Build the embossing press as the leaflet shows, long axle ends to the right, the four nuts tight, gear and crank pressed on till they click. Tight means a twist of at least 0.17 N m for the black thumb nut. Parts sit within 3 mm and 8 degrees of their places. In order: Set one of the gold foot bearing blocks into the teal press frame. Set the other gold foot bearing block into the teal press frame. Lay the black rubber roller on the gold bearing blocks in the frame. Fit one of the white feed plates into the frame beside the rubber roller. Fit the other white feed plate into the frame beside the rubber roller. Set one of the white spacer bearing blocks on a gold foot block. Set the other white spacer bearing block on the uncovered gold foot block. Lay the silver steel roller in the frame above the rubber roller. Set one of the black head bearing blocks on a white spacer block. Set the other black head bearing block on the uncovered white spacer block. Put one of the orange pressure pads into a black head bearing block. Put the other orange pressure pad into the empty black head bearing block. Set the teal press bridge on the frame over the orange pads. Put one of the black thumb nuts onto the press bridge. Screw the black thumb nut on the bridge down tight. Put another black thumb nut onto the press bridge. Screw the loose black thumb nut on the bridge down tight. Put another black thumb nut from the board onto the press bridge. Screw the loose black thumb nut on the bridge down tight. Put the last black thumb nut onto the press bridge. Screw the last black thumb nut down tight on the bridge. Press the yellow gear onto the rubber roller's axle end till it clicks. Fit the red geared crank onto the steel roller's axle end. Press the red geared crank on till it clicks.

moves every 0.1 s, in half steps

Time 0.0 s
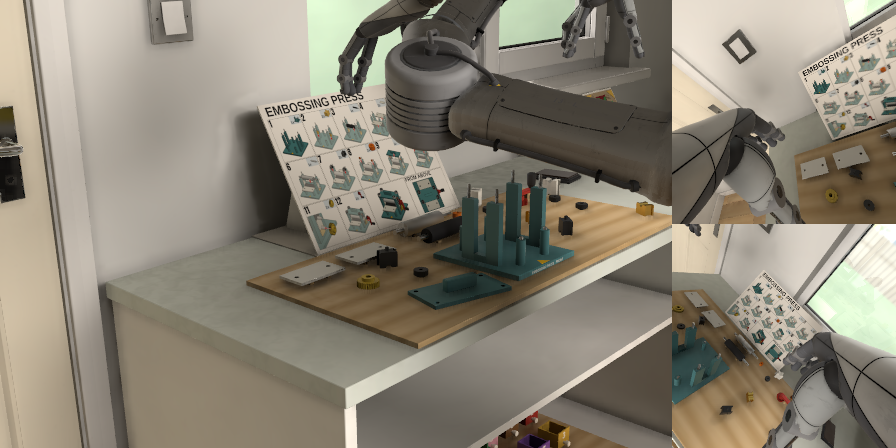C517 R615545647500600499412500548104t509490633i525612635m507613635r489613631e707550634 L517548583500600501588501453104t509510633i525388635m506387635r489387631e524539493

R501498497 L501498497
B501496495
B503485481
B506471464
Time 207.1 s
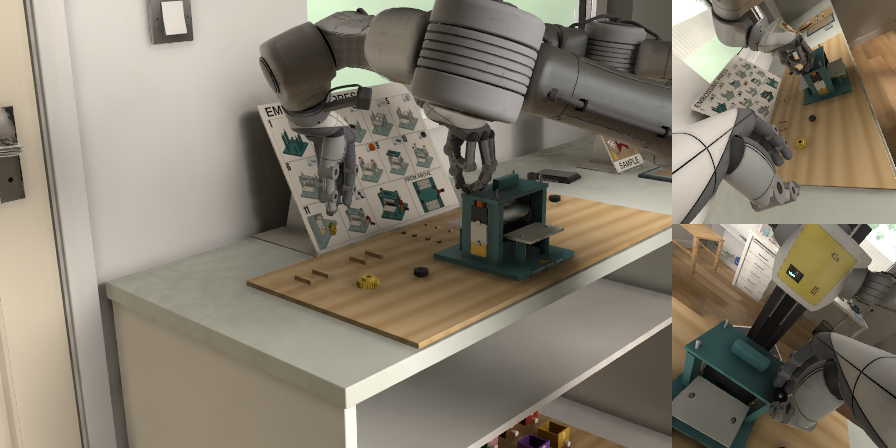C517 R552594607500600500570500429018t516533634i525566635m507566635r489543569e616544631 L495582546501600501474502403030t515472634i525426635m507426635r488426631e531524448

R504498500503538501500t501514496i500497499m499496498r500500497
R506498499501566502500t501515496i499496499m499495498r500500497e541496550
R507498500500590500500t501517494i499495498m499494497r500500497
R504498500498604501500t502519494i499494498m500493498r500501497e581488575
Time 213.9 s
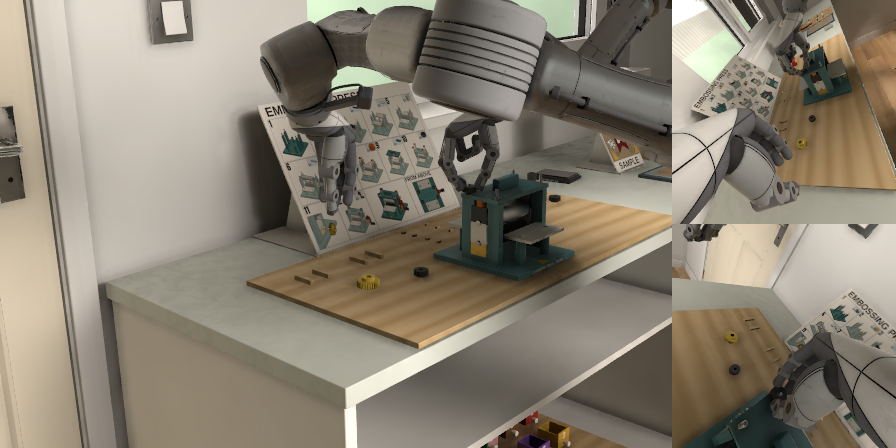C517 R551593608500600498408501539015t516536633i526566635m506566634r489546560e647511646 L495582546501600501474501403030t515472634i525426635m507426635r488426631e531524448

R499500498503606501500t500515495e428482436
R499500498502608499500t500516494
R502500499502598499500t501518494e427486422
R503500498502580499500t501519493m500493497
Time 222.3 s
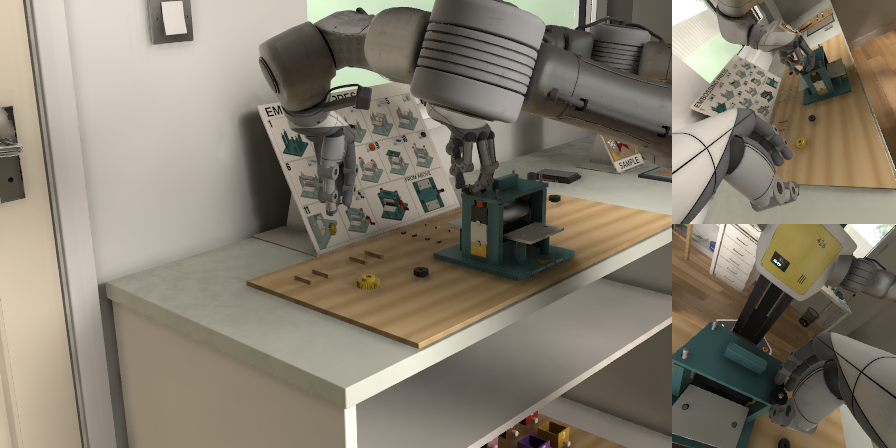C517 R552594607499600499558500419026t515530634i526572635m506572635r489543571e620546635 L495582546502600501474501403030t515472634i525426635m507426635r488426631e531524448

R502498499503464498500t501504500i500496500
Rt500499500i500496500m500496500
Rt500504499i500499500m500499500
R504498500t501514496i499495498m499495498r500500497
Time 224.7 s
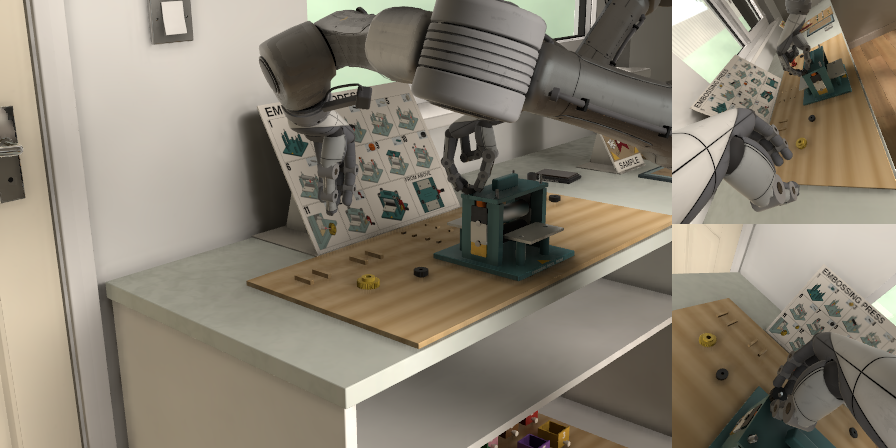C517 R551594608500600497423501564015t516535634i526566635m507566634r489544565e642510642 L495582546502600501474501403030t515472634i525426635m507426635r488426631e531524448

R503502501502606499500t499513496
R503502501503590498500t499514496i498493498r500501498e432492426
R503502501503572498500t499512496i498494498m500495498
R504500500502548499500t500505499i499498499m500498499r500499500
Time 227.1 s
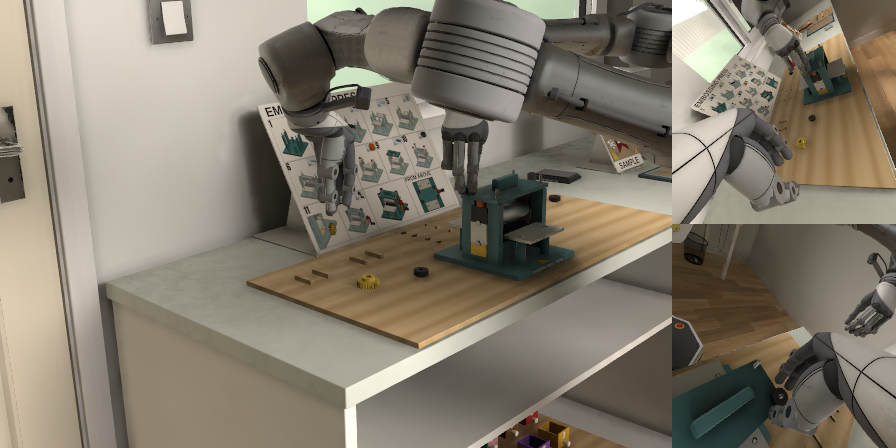C517 R551594607501600500467500406028t515528634i525572635m507573635r489543571e641540653 L495582546502600501474501403030t515472634i525426635m507426635r488426631e531524448

hold
hold
hold
hold
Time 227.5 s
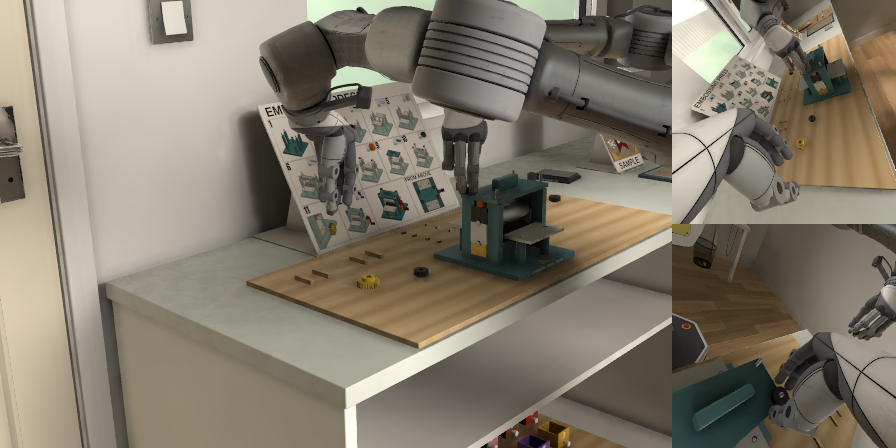C517 R551594607501600500471500404028t515528634i525572635m507573635r489543571e640541653 L495582546502600501474501404030t515472634i525426635m507426635r488426631e531524448

hold
hold
R502498499
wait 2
R503498501i500501500
R501498502501500502500t501503500i500497500m500497500
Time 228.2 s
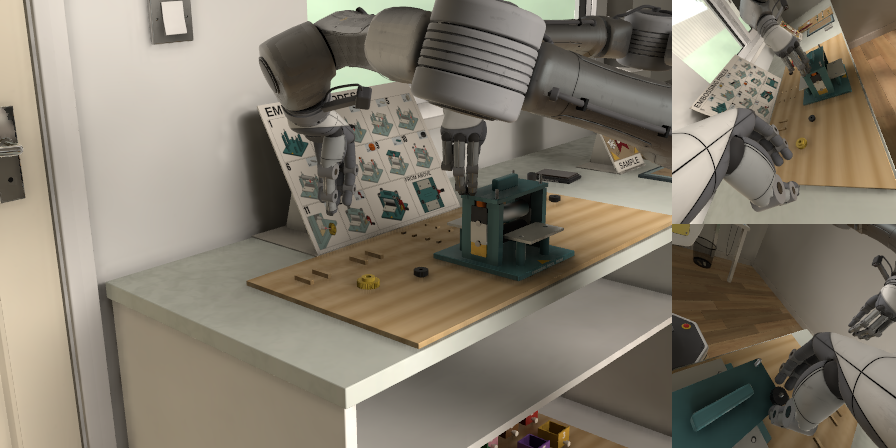C517 R551594607501600500471501404028t515528634i525573635m507573635r489543571e640541652 L495582546502600501474501403030t515472634i525426635m507426635r488426631e531524448

Rt501505500i500496500m500494500
Rm500496500
Rt501504500i500496500m500496500
Rt500499500i500496500m500496500
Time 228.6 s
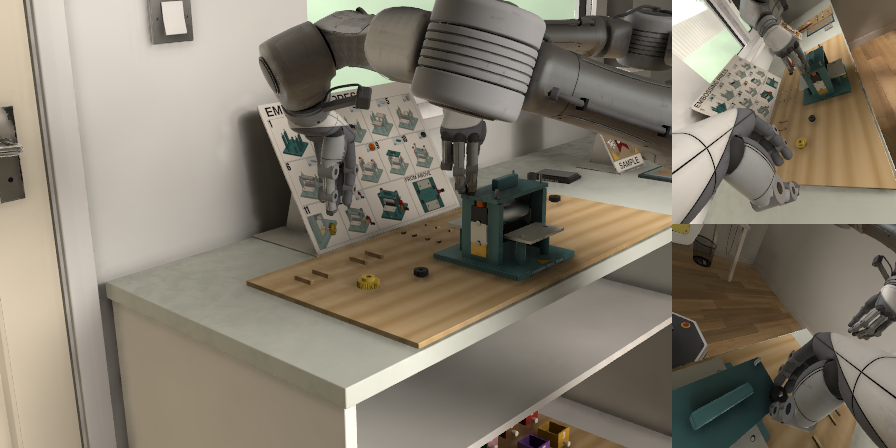C517 R551594607501600501471501404020t516532634i525569635m507568635r489543571e640541652 L495582546502600501474501403030t515472634i525426635m507426635r488426631e531524448

R503498501498504501500i500496500
R503500501500526500500t500506498i500498499m500498499e518484508
R505500501500552500500t502519494i499493497m499493496r500501498
R503498501501574502500t503530489i498487495m499488494r500500497
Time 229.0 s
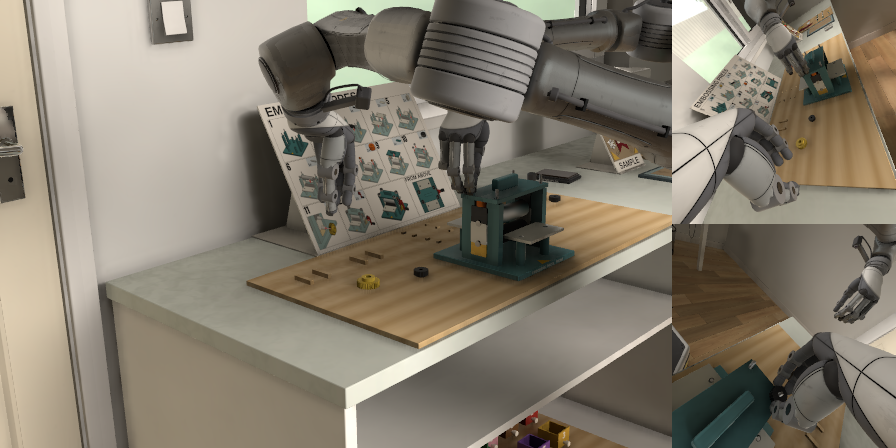C517 R551594607501600500447501415016t516535633i526567635m507566634r489544570e644537654 L495582546502600501474501403030t515472634i525426635m507426635r488426631e531524448

R501498502501588502500t503530489i497485495m499487494r500500497e542418501
R502498499501586502500t502528489r500500497e529392478
R502498499499578503500t502526490m500490496r500500497
R502498499498572501500t502526490r500500497e508452482
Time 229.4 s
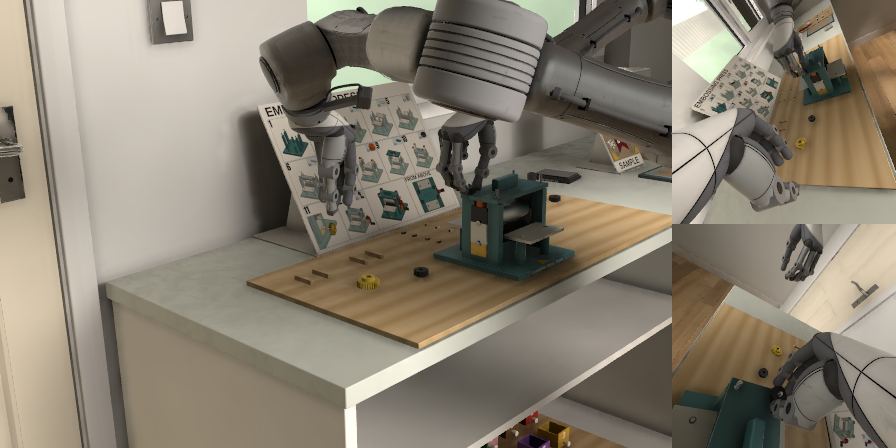C517 R551594608501600500407501462014t516535634i526566635m506564634r489544566e651517651 L495582546502600501474502403030t515472634i525426635m507426635r488426631e531524448

R503500498500578500500t502526490i498486495m500491496r500500497e500526512
R502500499501592502500t502524490i498488495m500492496r500501497e484554516 L504498502
R502498499499604503500t501523492i498489496r500501497
R501498497501608502500t501521492m500493497
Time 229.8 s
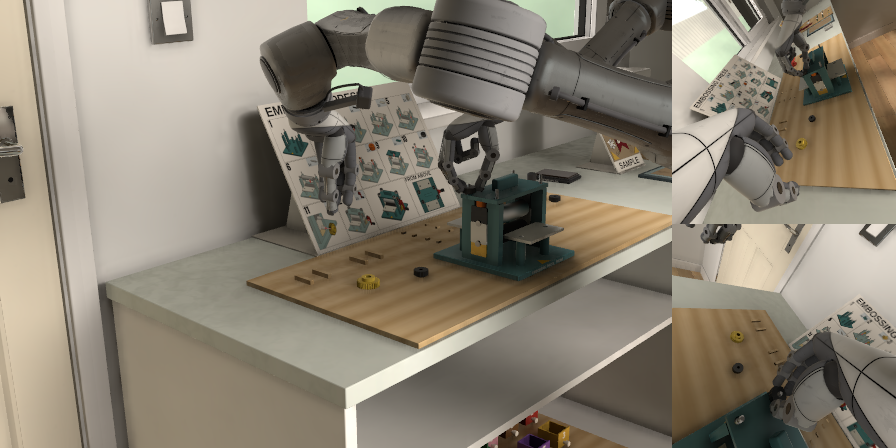C517 R551594608501600499402501521014t516535634i527566635m507564634r489544563e648522652 L495582546502600501474501404030t515472634i525426635m507426635r488426631e531524448

R500498496501596502500t501521492m499494497r500501498
R499498494503578501500t501521493i497490497e439486452
R500498496502552499500t501522492r499501499
R501496497502524499500t502524492m500493497r499501499
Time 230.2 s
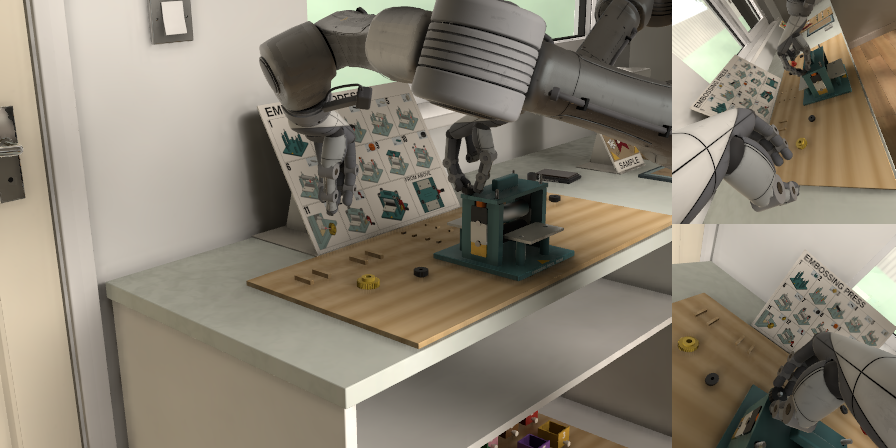C517 R551594608499600499429500571015t516534634i526566635m506565634r489545561e638519644 L495582546502600501474501404030t515472634i525426635m507426635r488426631e531524448

Rt502524491
R499498498t502525491i498490496
Rt501523492
R499498498499506498500t500512497i499495499m500497499
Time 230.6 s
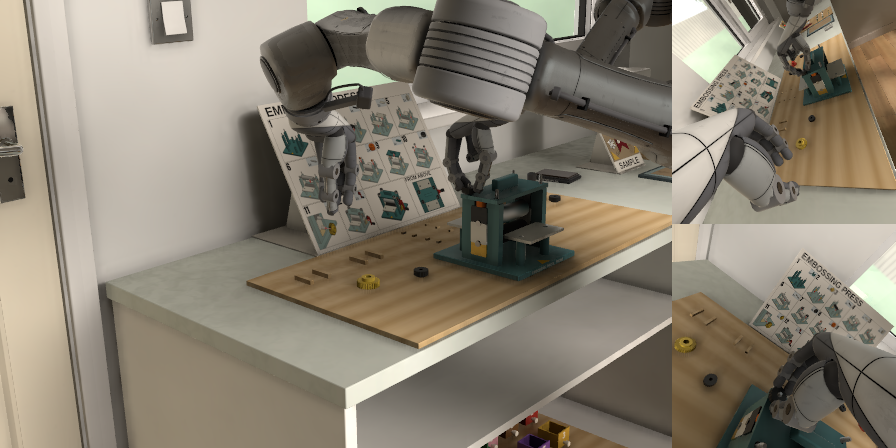C517 R551594608500600500431500573015t516534634i525566635m507565634r488546560e637519643 L495582546501600501474501404030t515472634i525426635m507426635r488426631e531524448

R499496498499510498500t500501500i500500501m499500500
R499496498500496500500t500499500i500501500m500501500
R501496497500470500500i500501500
R504496500500442500500t500501499i500502499m500501499e539514535
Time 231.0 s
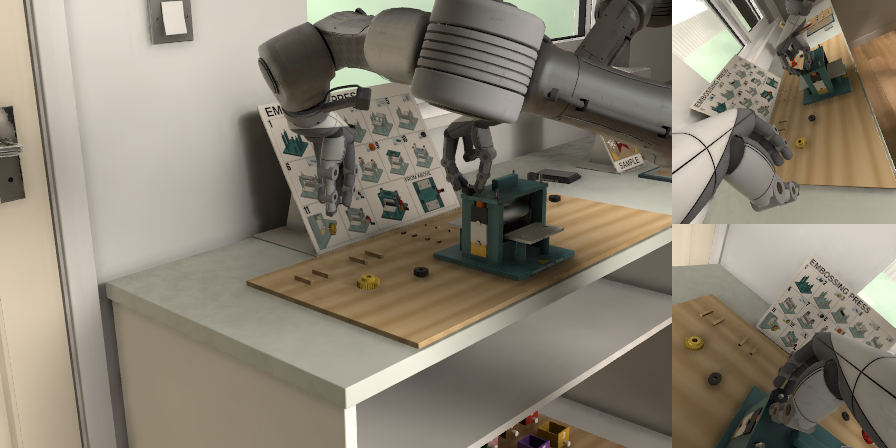C517 R550594607500600500422501563020t515531634i525567635m507566634r488546560e639519644 L495582546502600501474502403030t515472634i525426635m507426635r488426631e531524448

R505496501500420500500t500500499i500503500m500502500
R504496502500410500500t500497499i500505500m500504500
R503498501497408499500e547512533
R503498501497410499500t500498500m500503500r500499502
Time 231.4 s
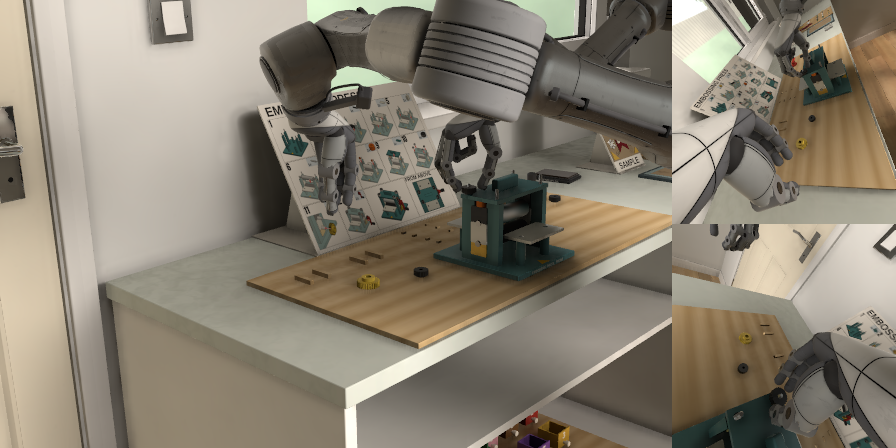C517 R551594607502600500400502501026t515529633i525571635m507570634r488546560e649522652 L495582546502600501474501403030t515472634i525426635m507426635r488426631e531524448

R503494501498414501500t500499501i500501500m500502501r500499506
R503496501498418501500t500500501i500501500m500502501r500499507
R501498502498422501500r501499506e490552515
R500500500497424499500r501499505
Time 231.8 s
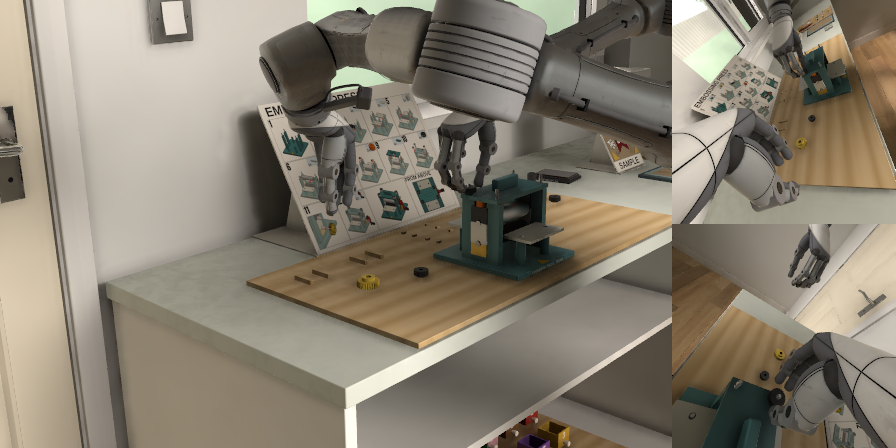C517 R550593607500600502414501449028t515528634i525572635m507572635r489545567e651525655 L495582546502600501474502403030t515472634i525426635m507426635r488426631e531524448

R503502501497430499500m500501500r501499504
R503500498497440499500r500499503
R505498497497464499500
R505498497499486498500
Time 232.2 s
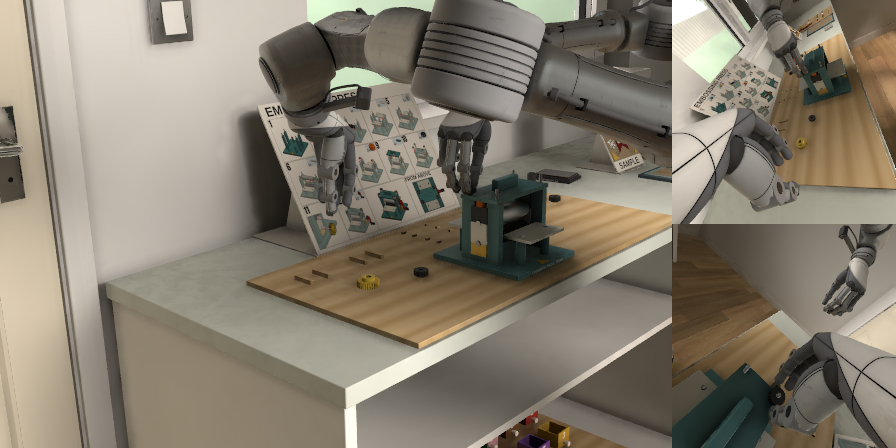C517 R550594607500600500443500418028t515528634i525572635m507573635r489543571e647537656 L495582546502600501474501403030t515472634i525426635m507426635r488426631e531524448

hold
hold
R504500500t500501500m500499500
R504502500497500499500t501505500i500496500m500496500
R504502500i500493500
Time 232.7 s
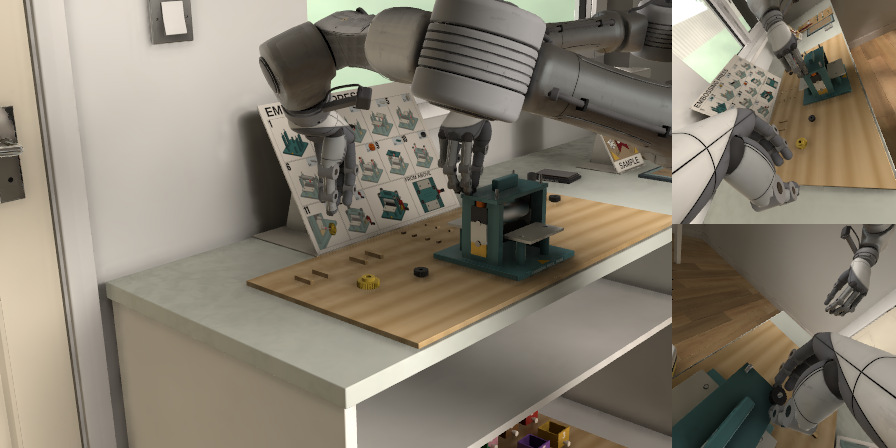C517 R551594607501600500443501418028t515529634i525572635m507572635r489543571e647538656 L495582546502600501474501403030t515472634i525426635m507426635r488426631e531524448

Rt501504500i500496500m500496500
Rt500499500i500496500m500495500
R502498499500504500500i500501500
R503500501500524500500t500506498i500498499m500499499
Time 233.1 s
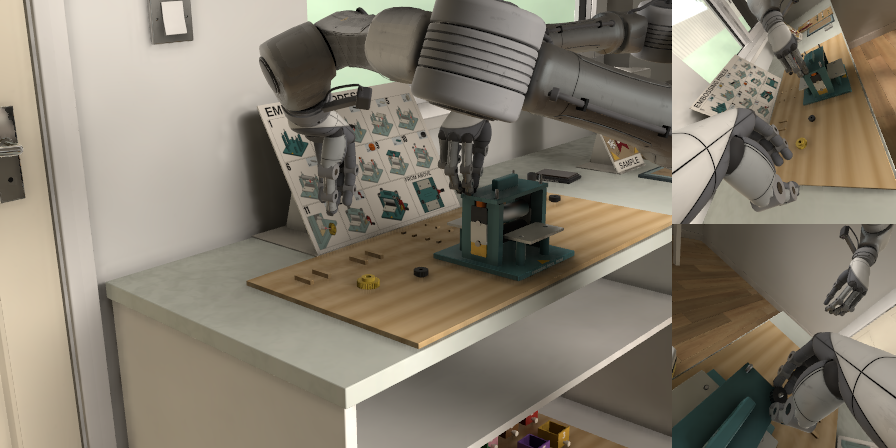C517 R551594607501600499443500418020t515531634i526567635m507567635r489543571e647538656 L495582546502600501474501403030t515472634i525426635m507426635r488426631e531524448

R503500501500546500500t502519495i499493498m500495497r500500498
R503498501501564502500t503528490i498487496m499490495r500500497
R503498498501576502500t503531488i497485495m499487494r500500497
R504498495500582500500t503530488r500500497
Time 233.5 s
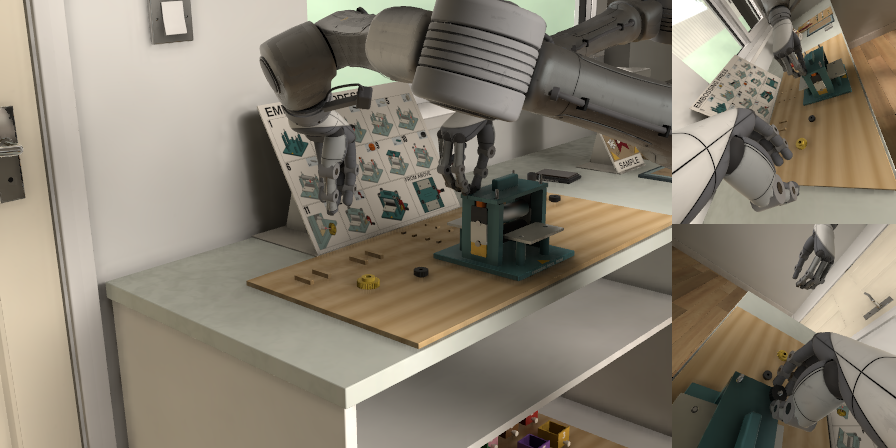C517 R551595608501600500413501452014t516535634i526566635m506564634r489543568e652527656 L495582546502600501474501404030t515472634i525426635m507426635r488426631e531524448

R502498496500582500500t503529488i497485494m500489495r500500497
R502498499499584503500t503528489i497487495r500500497
R501498502500590504500t502527489i498489496r500501497
R501498502501592502500t502526490i497491496m500489495r500501497e457494474
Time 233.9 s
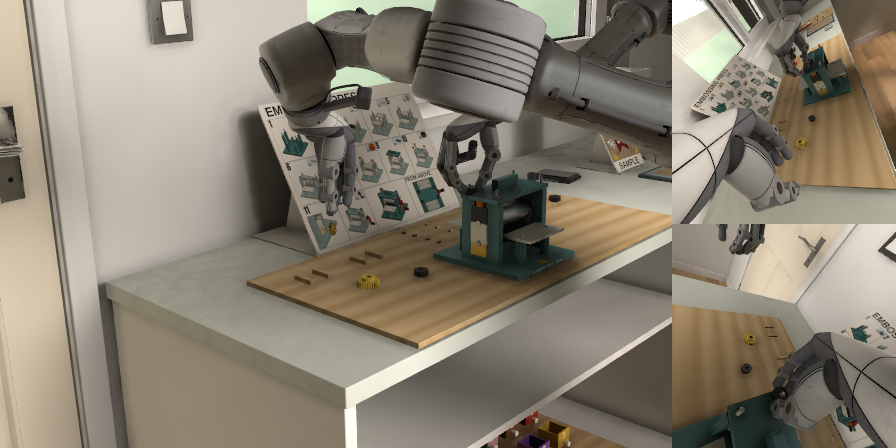C517 R551594607500600498401501513014t516535634i526564634m506566634r489544565e650524653 L495582546502600501474501403030t515472634i525426635m507426635r488426631e531524448

R501498502500592500500t502524491i497491497m500489496r500501497
R501498502502584499500t502523492i497492497m500489496r500501497
R503500505503568501500t501521493m500487495
R507500508503544501500t501521493i499495498r500501499e466488469
